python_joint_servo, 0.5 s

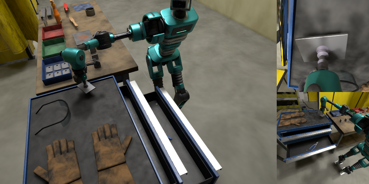R joints 145 93 -99 52 -105 106 -164, 288 -653 314, 0 0 -100, 85 53 0, 0. Torso joints 413. Camera 1065 -617 946, -69 22 -69, 35 93 -6
arm.servo_j([2.530, 1.618, -1.733, 0.908, -1.829, 1.851, -2.871])
arm.gripper.move(0.000)
torso.move(0.413)

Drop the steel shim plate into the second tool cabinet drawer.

arm.servo_j([2.515, 1.641, -1.722, 1.042, -1.806, 1.866, -2.671])
